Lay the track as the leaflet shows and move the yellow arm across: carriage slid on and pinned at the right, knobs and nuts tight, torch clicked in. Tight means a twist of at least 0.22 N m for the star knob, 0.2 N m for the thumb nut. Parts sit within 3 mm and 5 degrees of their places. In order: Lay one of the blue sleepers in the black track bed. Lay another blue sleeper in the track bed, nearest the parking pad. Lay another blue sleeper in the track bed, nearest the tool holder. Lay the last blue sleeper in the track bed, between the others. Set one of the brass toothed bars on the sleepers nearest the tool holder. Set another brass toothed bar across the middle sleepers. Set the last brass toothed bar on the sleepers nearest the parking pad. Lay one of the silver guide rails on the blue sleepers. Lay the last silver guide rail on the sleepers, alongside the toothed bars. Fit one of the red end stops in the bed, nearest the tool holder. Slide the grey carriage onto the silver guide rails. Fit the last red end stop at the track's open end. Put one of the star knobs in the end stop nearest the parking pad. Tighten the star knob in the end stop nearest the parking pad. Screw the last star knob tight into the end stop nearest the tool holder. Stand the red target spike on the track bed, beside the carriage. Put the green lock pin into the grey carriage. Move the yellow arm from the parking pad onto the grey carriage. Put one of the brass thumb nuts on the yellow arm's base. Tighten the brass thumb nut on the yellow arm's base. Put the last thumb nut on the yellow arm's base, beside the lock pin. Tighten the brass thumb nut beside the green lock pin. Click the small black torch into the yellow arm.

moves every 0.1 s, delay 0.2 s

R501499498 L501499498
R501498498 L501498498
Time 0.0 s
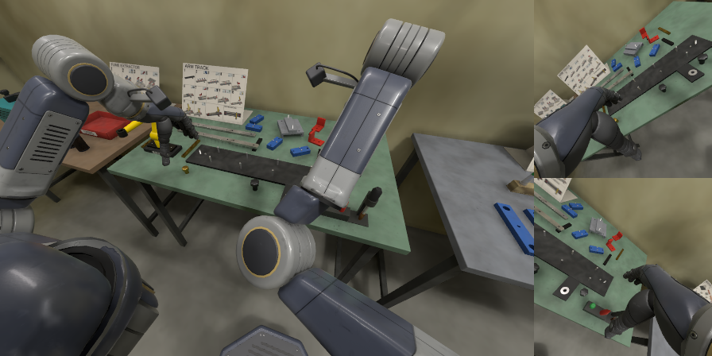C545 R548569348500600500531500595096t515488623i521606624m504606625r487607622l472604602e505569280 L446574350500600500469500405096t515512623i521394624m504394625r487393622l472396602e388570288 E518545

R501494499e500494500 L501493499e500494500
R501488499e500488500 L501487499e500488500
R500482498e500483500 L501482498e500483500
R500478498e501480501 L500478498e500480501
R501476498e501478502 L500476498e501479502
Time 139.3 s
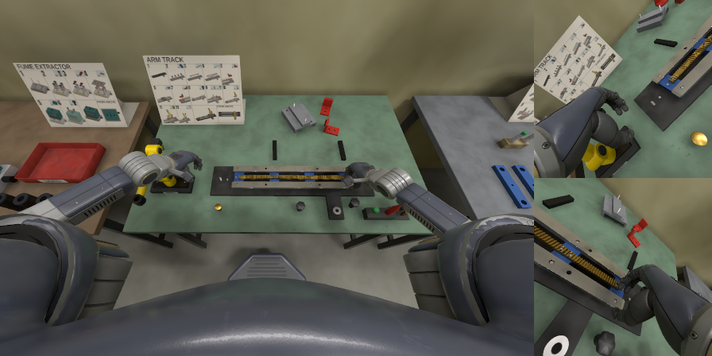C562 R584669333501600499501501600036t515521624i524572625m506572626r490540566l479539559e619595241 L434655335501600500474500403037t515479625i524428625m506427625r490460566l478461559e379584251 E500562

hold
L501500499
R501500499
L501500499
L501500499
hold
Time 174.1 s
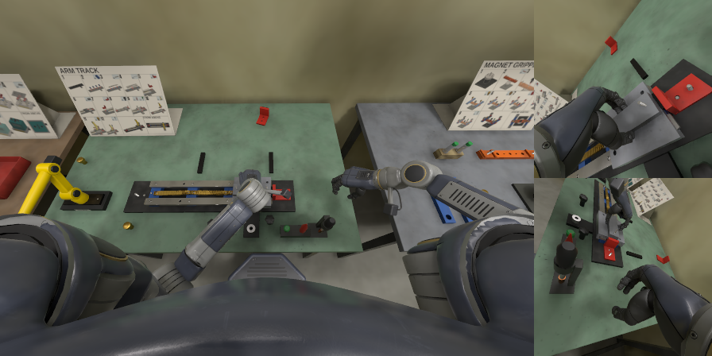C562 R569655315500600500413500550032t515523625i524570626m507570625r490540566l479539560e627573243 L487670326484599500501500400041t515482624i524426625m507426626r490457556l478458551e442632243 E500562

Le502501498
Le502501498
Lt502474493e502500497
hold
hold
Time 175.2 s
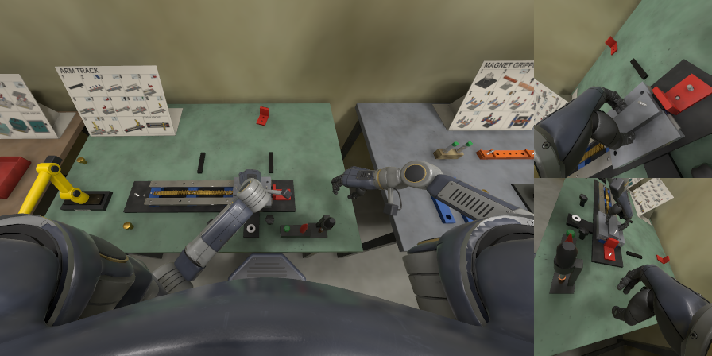C562 R569655315500600500413500550032t515523625i524570626m507570625r490540566l479539560e627573243 L487670326484599501501501400043t515483625i524425625m507425626r490457556l478458551e442632243 E500562

Lt500510500i499489500m500489500r500502503l500501504
Lt500509500r500503504l500501503
Lr500501505l501502506
Lr500501503l501501503
L499498498l500500503
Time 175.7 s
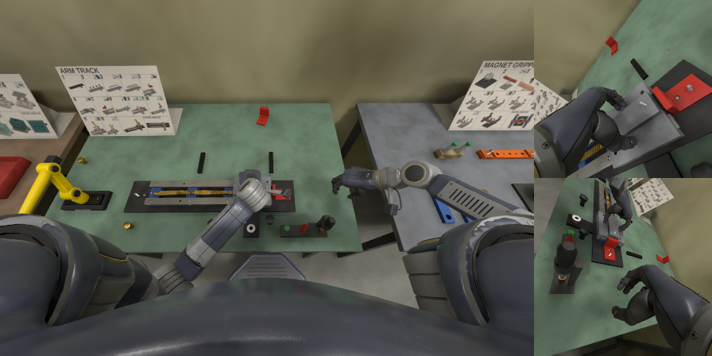C562 R569655315500600500413500550032t515523625i524570626m507570625r490540566l479539560e627573243 L487669326484599500501501400062t515492625i524415626m507415626r490459558l478459554e442632243 E500562

L500490499r500500502l500500502
L500481499r500500502
L501477498r500500502
L500478499r500500502l501500501
L499487499r500500502
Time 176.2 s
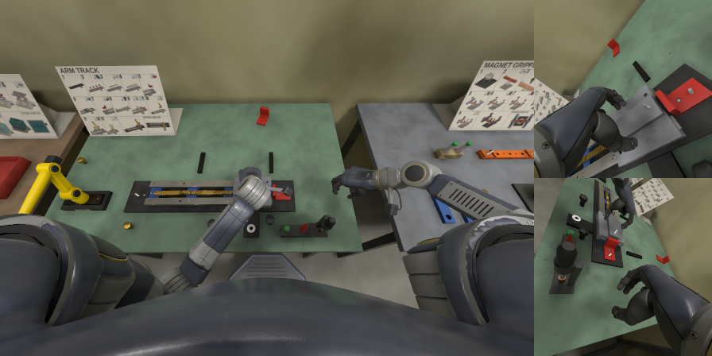C562 R569655315500600500413500550032t515523625i524570626m507570625r490540566l479539560e627573243 L488664326484599500501501400067t515494625i523413626m507412626r490459563l478460558e447632240 E500562

Lr500500502l501500501
L498499500
hold
hold
hold
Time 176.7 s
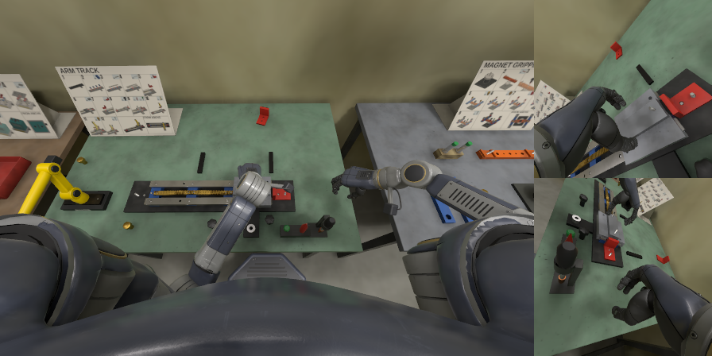C562 R569655315500600500413500550032t515523625i524570626m507570625r490540566l479539560e627573243 L488659326484599500501500400067t515494625i523413626m507412626r490460566l479461559e455632237 E500562

hold
L499500498
L497501498
hold
hold
hold
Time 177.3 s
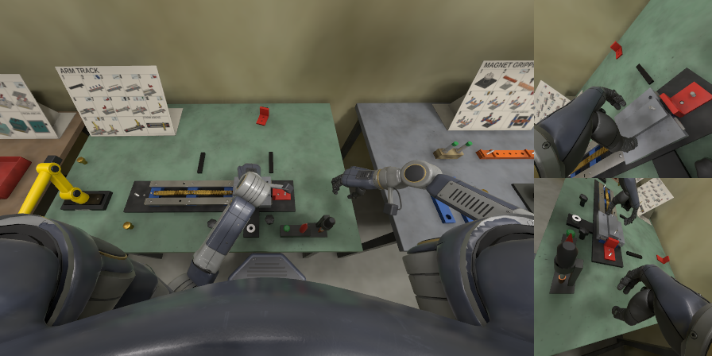C562 R569655315500600500413500550032t515523625i524570626m507570625r490540566l479539560e627573243 L487660326483599500501501400067t515494625i523413626m507412626r490460566l479461559e454632237 E500562

hold
B502500500
B510500500
B521500500
B532500500
B541499501
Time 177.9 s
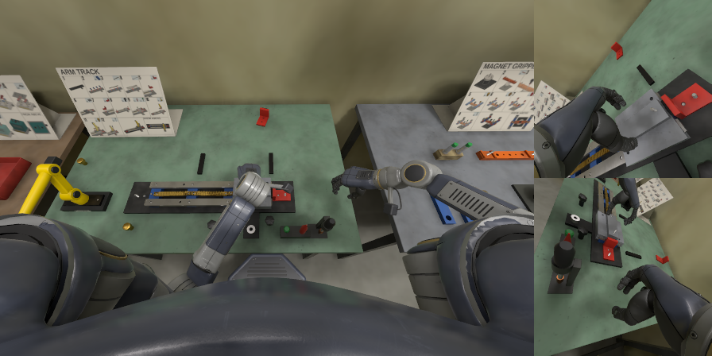C562 R569655316500600500413500550032t515523625i524570626m507570625r490540566l479539560e627573245 L487659327483599501501501400067t515494625i523413626m507412626r490460566l479461559e453632239 E500562

B548499501
B551500501
B552500500
B551499501
B548499501
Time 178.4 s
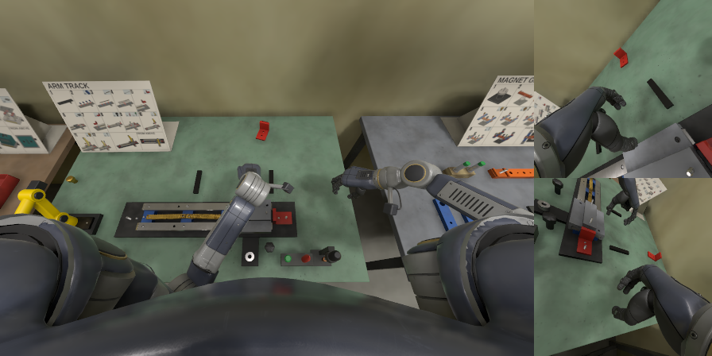C562 R569655315500600500413500550032t515523625i524570626m507570625r490540566l479539560e627573240 L487660326483599500501500400067t515494625i523413626m507412626r490460566l479461559e453632234 E500562

B541500501
B532500500
B522500500
B511500500
hold
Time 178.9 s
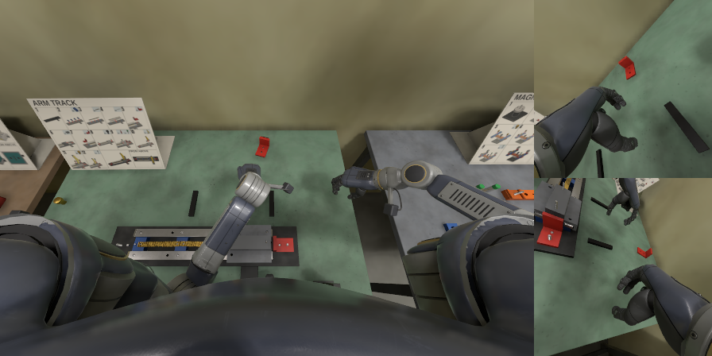C563 R569655314500600500413500550032t515523625i524570626m507570625r490540566l479539560e627572240 L488660325484599500501500400067t515494625i523413626m507412626r490460566l479461559e453632234 E500562

hold
hold
hold
hold
hold
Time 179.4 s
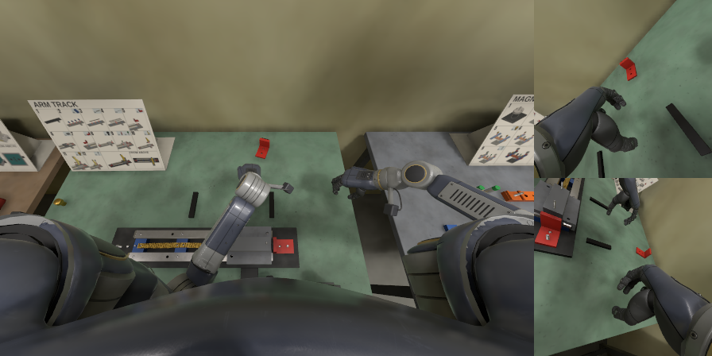C562 R569655316500600500413500550032t515523625i524570626m507570625r490540566l479539560e627573244 L488659327483599501501501400067t515494625i523413626m507412626r490460566l479461559e453632239 E500562

hold
hold
hold
hold
L498501499
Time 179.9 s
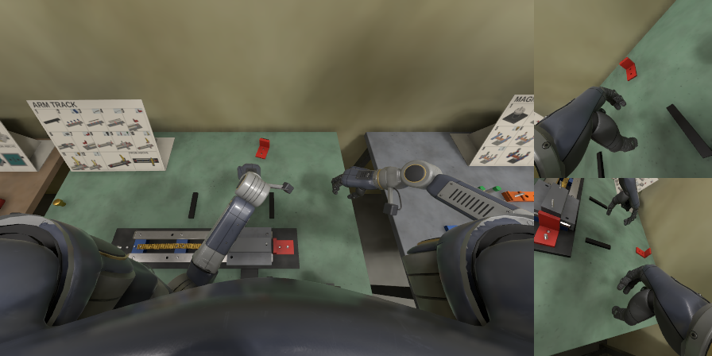C562 R569655315500600500413500550032t515523625i524570626m507570625r490540566l479539560e627573243 L488660326484599500501501400067t515494625i523413626m507412626r490460566l479461559e453632237 E500562

L496504499499501501500
L493508499498501502500
L489512499497502503500e491501503
L486515499497503503500e485501506
L483516502497503504500e481500510
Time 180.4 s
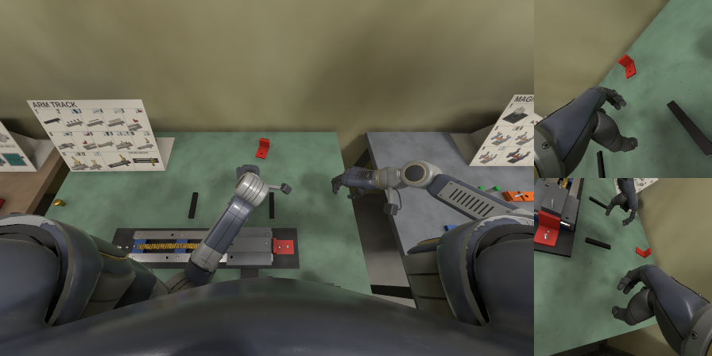C562 R569655315500600500413500550032t515523625i524570626m507570625r490540566l479539560e627573243 L485662326481598498500498400067t515494625i523413626m507412626r490460566l479461559e451632238 E500562

L481515507497503504500
L479513512497502504500e478499520
L481508518498502503500e471497531
L485501525499503502500e478496534
L490495530e486495534
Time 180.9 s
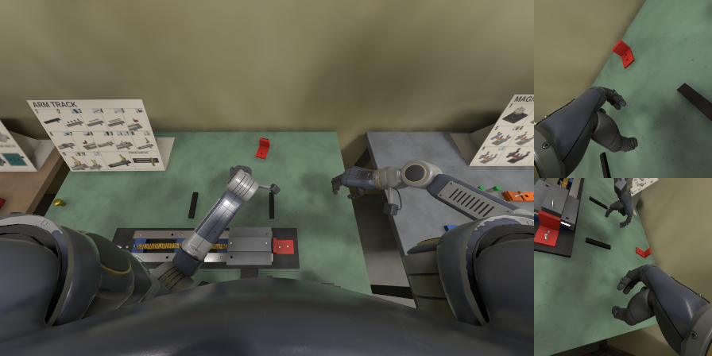C562 R569655315500600500413500550032t515523625i524570626m507570625r490540566l479539560e627573244 L476670331474596494495492400067t515494625i523413626m507412626r490460566l479461559e442632244 E500562

L498487533501502499500e492493536
L506481535502503497500e497492537
L514477535503503494500e502491536
L520473533503503493500e507490534
L525471529503503492500e510489531
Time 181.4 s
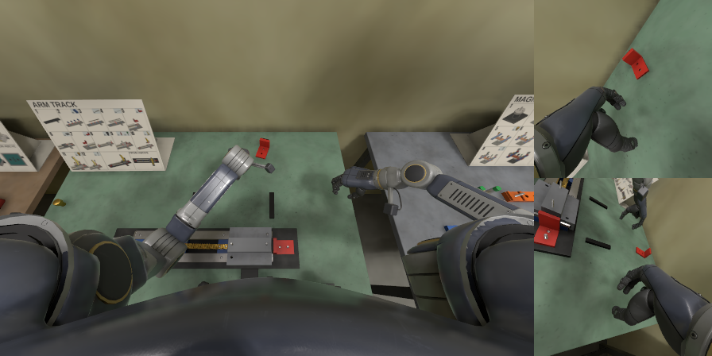C562 R569655315500600500413500550032t515523625i524570626m507570625r490540566l479539560e627573243 L475665349475597496490493401067t515494625i523413626m507412626r490460566l479461559e435629264 E500562

L527472524502503492500e512490527
L526474518502503492500e513491522
L523477513502503493500e512493516
L518482508502502494500e509495512
L511489504501501496500e506497508
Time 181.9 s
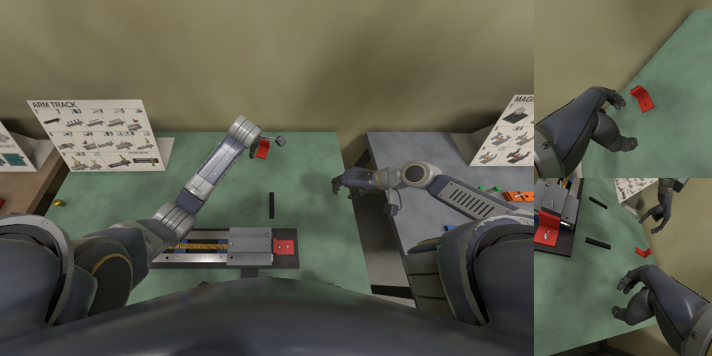C562 R569655315500600500413500550032t515523625i524570626m507570625r490540566l479539560e627573243 L490650363489599500483498401067t515494625i523413626m507412626r490460566l479461559e441623280 E500562

L504495501
hold
hold
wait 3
L498500499
hold
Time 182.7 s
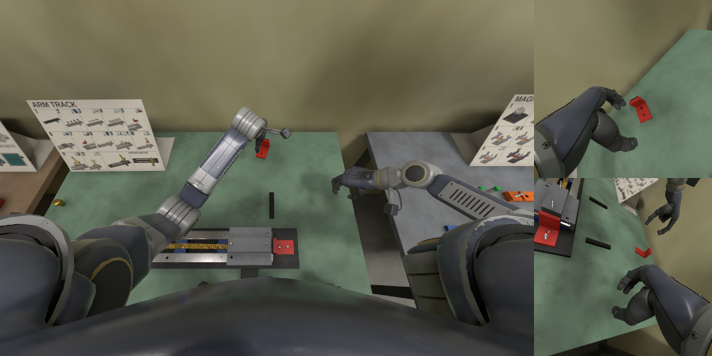C562 R569655315500600500413500550032t515523625i524570626m507570625r490540566l479539560e627573243 L495646365493600501482500402067t515494625i523413626m507412626r490460566l479461559e443622283 E500562

hold
L500504509500501499500i500501500m499502500
L502510520500503498500t500491500i500510500m499510500
L504515529499505498500t500489500i500511500m500512500
L505518534499505497500t500489500i500511500m500512500
L505520537500505497500t500492500i500505500m500506500
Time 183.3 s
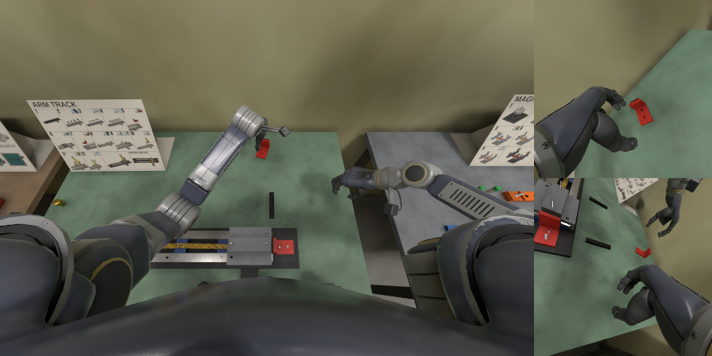C562 R569655315500600500413500550032t515523625i524570626m507570625r490540566l479539560e627573243 L495648369495600501480500402063t515493625i523415626m506415626r490460566l479461559e444620286 E500562

L505520537500505497500t500497500i500504500
L504521529500504497500t500497500
L503522519501503498500t500498499i500503499m500502499
L501521509i501500500m500500499
L499517502501501499500t500499500
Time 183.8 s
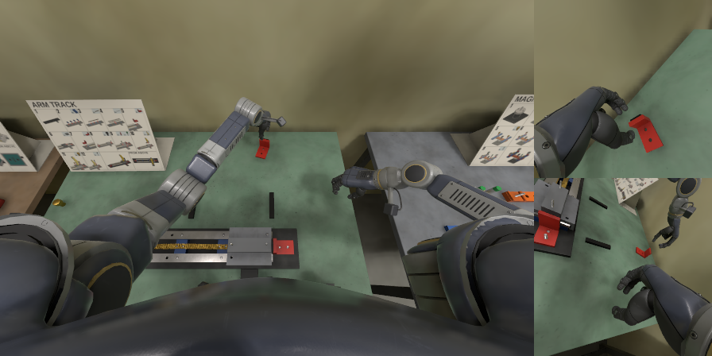C562 R569655315500600500413500550032t515523625i524570626m507570625r490540566l479539560e627573243 L498660388499600499471498404040t515481625i523427626m506426626r490460566l479461559e449611297 E500562

L499510499i500499500
hold
L499500499
hold
hold
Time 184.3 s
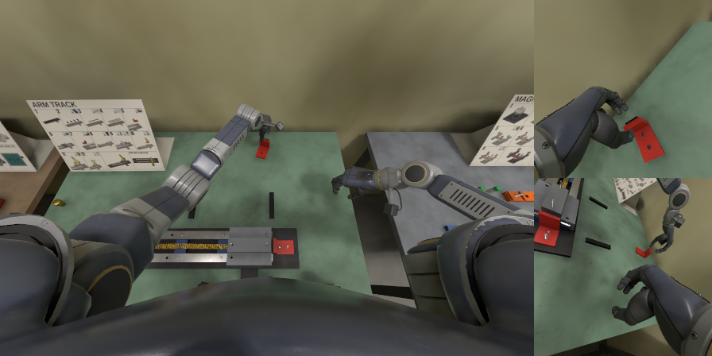C562 R569655315500600500413500550032t515523625i524570626m507570625r490540566l479539560e627572243 L499668391500600499469499405038t515479625i524427625m506426625r490460566l479461559e451610299 E500562

hold
L499507498501499500500
L499516498
L499520498
L499517499
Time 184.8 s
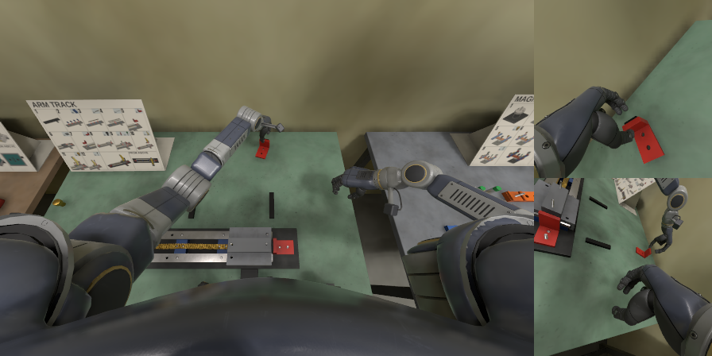C562 R569655315500600500413500550032t515523625i524570626m507570625r490540566l479539560e627573243 L499670391500600500470500405038t515479625i524427625m506426625r490460566l479461559e451610298 E500562

L500510498
hold
hold
hold
Lt500494500i500504501m500504501
hold
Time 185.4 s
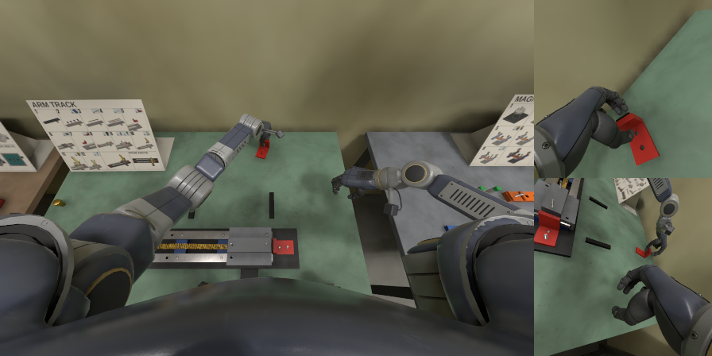C562 R569655315500600500413500550032t515523625i524570626m507570625r490540566l479539560e627573243 L499676391500600500470500405038t515479625i524427625m506426625r490460566l479461559e453610298 E500562

Li500505500m500505500
Lt500495500i500507500m500506500
Lt500495500i500507500m500506500
Li500506500m500505500
Lt500496500i500507500m500506500
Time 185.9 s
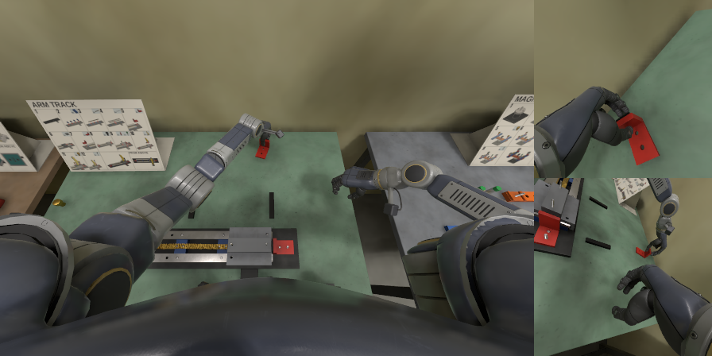C562 R569655315500600500413500550032t515523625i524570626m507570625r490540566l479539560e627573243 L499677391500600500470500405026t515473625i524433626m506432625r490460566l479461559e453610298 E500562

Lt500495500i500507500m500506500
Li500501500m500506500
Lt500495499i499504499m500502499
Lt501487496i499507497m500505497r500500498l500500498
Lt501480493i498512496m500508495r500500497
Lt502479492i498512495m499510495l501500497
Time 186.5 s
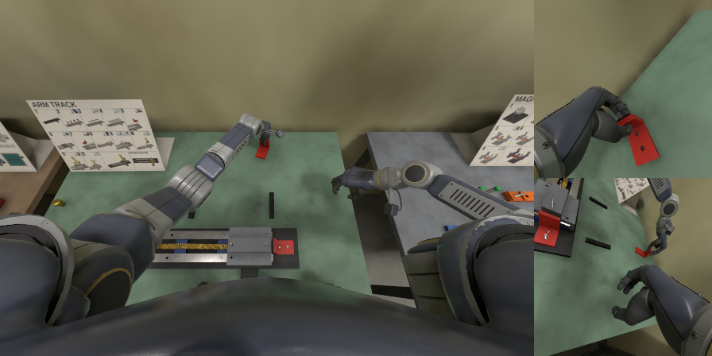C562 R569655315500600500413500550032t515523625i524570626m507570625r490540566l479539560e627573243 L499676391500600500470500405015t515469625i524439626m506439626r490460566l479461559e453610298 E500562

Lt502478492i498513495m499510495r500500497
L499496499i498513496m499510496r500500497l501499498
L499491499l500500498
L499484499r500500497l500500498
L499480499
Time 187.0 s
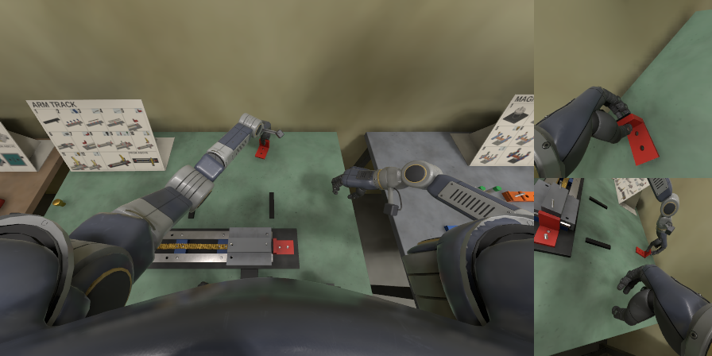C562 R569655315500600500413500550032t515523625i524570626m507570625r490540566l479539560e627572243 L499676391500600500470500405013t515468625i525441626m506440625r490460561l479460556e453610298 E500562

L499482499r500499497l500499498
hold
hold
Lr500499498l500499498
L499498499
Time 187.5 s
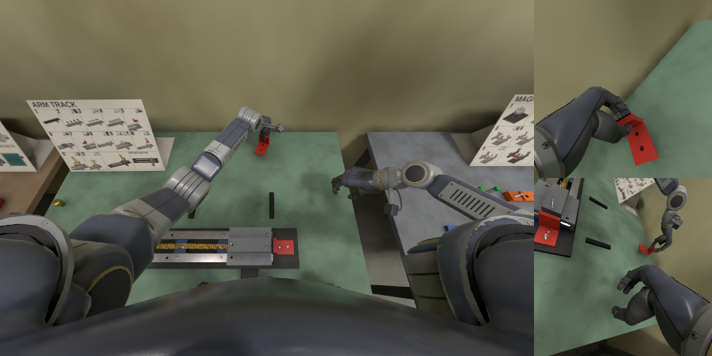C562 R569655315500600500413500550032t515523625i524570626m507570625r490540566l479539560e627572243 L499669391500600500470500405013t515468625i525441626m506440625r490459558l478459553e451610298 E500562

B499502500
Lr499498499 B496506500
B492513500
B489520500
B485526500
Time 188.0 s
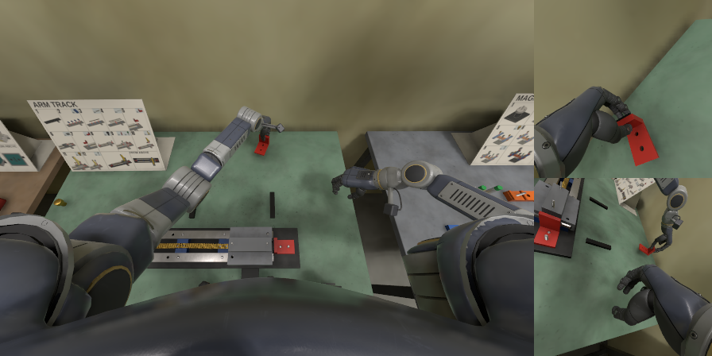C563 R568655314500600500413500550032t515523625i524570626m507570625r490540566l479539560e627572242 L498669390500600500470500405013t515468625i525441626m506440625r490458556l478458551e451610297 E500562

B481532500
B477538500
B474543500
B471548500
B469552501
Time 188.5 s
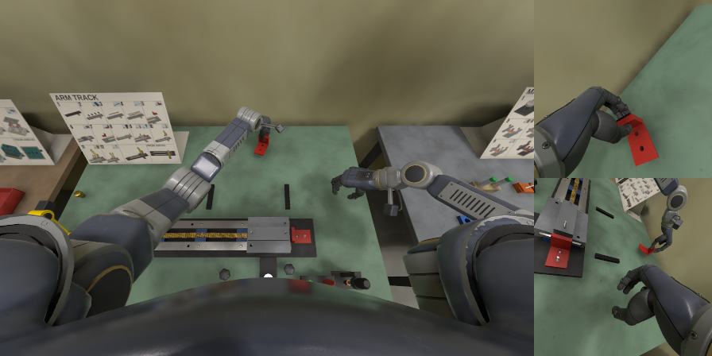C563 R568655314500600500413500550032t515523625i524570626m507570625r490540566l479539560e629572244 L498669390500600500470500405013t515468625i525441626m506440625r490457556l478458551e453611298 E500562

B468554501
B466557500
B465559500
B464560500
B464560500
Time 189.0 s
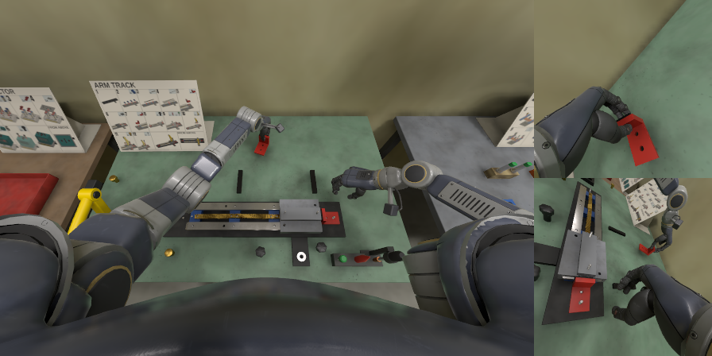C563 R568655315500600500413500550032t515523625i524570626m507570625r490540566l479539560e630572244 L499669390500600500470500405013t515468625i525441626m506440625r490457556l478458551e454610299 E500562

B465559500
B466558500
B467556500
Lt504478492i497513495 B468553500
B470549501
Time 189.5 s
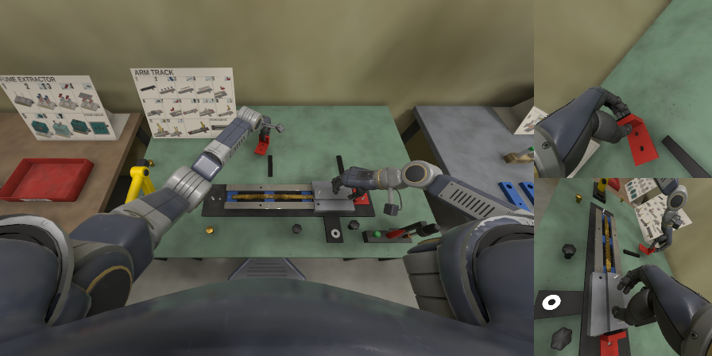C562 R569655315500600500413500550032t515523625i524570626m507570625r490540566l479539560e630573245 L499669391500600500470500405013t515468625i525441626m506440625r490457556l478458551e455610300 E500562

B473545501
B476540500
B480535500
B483529500
B486523500
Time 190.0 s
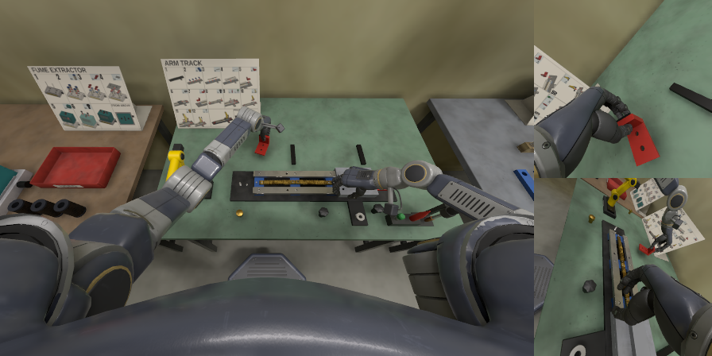C562 R569655315500600500413500550032t515523625i524570626m507570625r490540566l479539560e630573244 L499669391500600500470501405013t516468625i524441626m506440625r490457556l478458551e454610300 E500562

B490516500
B495509500
hold
hold
hold
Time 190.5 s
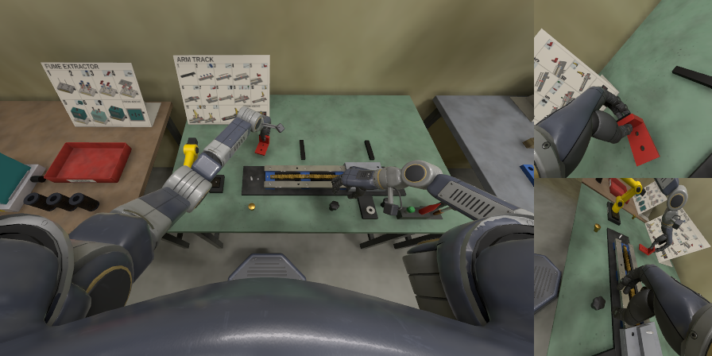C562 R569655315500600500413500550032t515523625i524570626m507570625r490540566l479539560e628573244 L500669391500600501470501405013t516468625i524441626m506440625r490457556l478458551e453610299 E500562

hold
hold
hold
hold
hold
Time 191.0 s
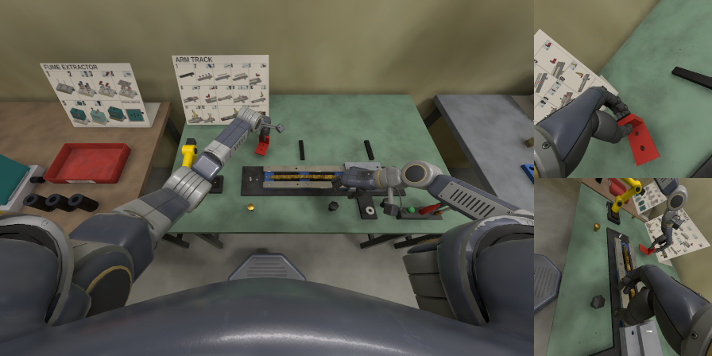C562 R568655315500600500413500550032t515523625i524570626m507570625r490540566l479539560e627572242 L499669391500600500470500405013t516468625i524441626m506440625r490457556l478458551e451610298 E500562

hold
Lt502478492m500508497
hold
Le495496504
Le491493507
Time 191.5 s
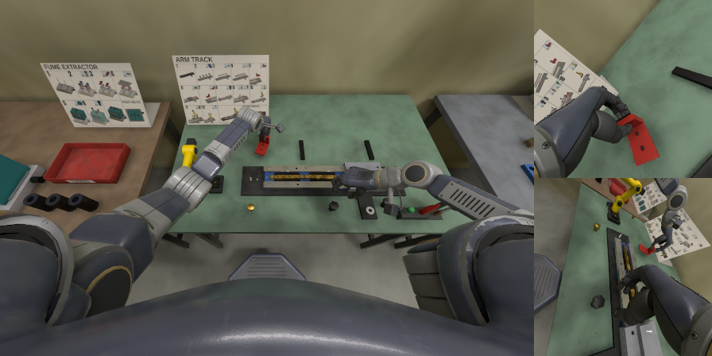C562 R569655315500600500413500550032t515523625i524570626m507570625r490540566l479539560e627573242 L499669391500600500470500405013t516468625i524441626m506440626r490457556l478458551e451610298 E500562

Le490491508
Le491490509
Le492490509
Le492490508
hold
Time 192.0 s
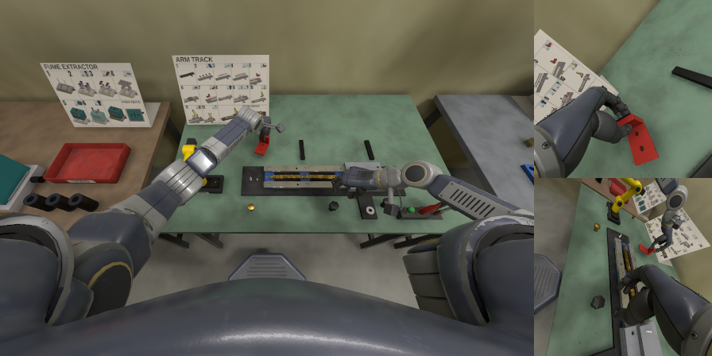C562 R569655315500600500413500550032t515523625i524570626m507570625r490540566l479539560e627572243 L499669391500600500470500405013t515468625i524441626m507440626r490457556l478458551e447607301 E500562

Le498495504
hold
hold
hold
L499489498500507500500
